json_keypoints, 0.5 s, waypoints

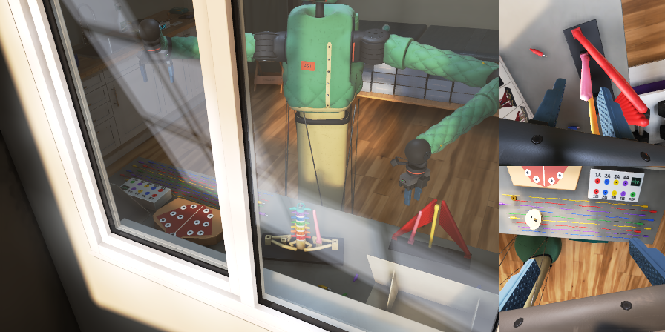R 443 -640 1391, 0 0 -100, 0 -100 0, 110. L 678 401 1027, 0 2 -100, -70 71 2, 40. Base. Camera 2169 186 2097, -82 -22 -53, -22 97 -7
{"right": {"points": [443.1, -640.5, 1511.1, 443.0, -575.4, 1391.2, 443.0, -705.4, 1391.0]}, "left": {"points": [678.3, 399.1, 1146.8, 656.6, 422.7, 1027.3, 698.9, 379.7, 1026.4]}, "base": [0.0, 0.0, 0.000]}

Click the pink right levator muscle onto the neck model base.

{"right": {"points": [444.4, -640.6, 1510.5, 444.3, -575.6, 1390.5, 444.2, -705.6, 1390.5]}, "left": {"points": [682.6, 427.7, 1132.2, 658.7, 449.1, 1012.7, 705.6, 411.1, 1011.8]}}
